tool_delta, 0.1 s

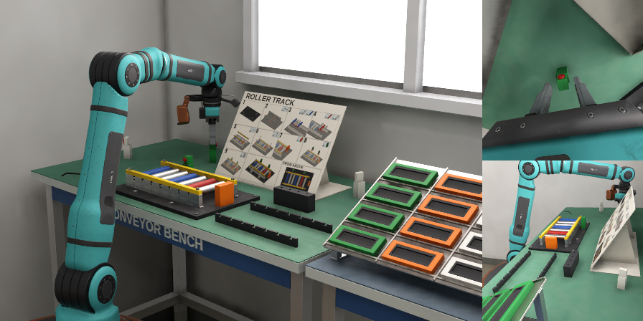R -105 605 2609, 0 100 0, 5 0 -100, 43. Base. Camera 1508, 0 25 97, 100 1 0

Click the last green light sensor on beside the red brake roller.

R499500530 B500500500
